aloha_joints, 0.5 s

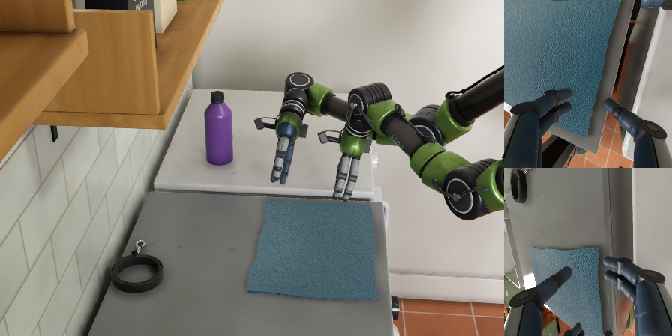R joints 26 38 62 79 -110 88, 661 -305 62, 16 58 -80, 0 -81 -58, 45, tips 0 -32 146, 12 30 147, -12 31 147. L joints -54 45 60 1 -81 144, 513 -283 41, 21 34 -92, 12 -94 -32, 45, tips 0 32 146, 12 -31 146, -12 -31 147. Torso joints 559. Camera 546 1277 970, 10 -87 -49, -99 -11 -1
[-0.938, 0.792, 1.051, 0.010, -1.411, 2.507, 0.36, 0.000, 0.032, 0.146, 0.012, -0.031, 0.146, -0.012, -0.031, 0.147, 0.459, 0.661, 1.090, 1.378, -1.928, 1.537, 0.36, 0.000, -0.032, 0.146, 0.012, 0.030, 0.147, -0.012, 0.031, 0.147, 0.559]

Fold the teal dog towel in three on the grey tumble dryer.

[-0.939, 0.783, 1.014, 0.002, -1.373, 2.505, 0.36, 0.000, 0.032, 0.146, 0.012, -0.031, 0.146, -0.012, -0.031, 0.147, 0.460, 0.662, 1.087, 1.377, -1.928, 1.535, 0.36, 0.000, -0.032, 0.146, 0.012, 0.031, 0.147, -0.012, 0.031, 0.147, 0.559]
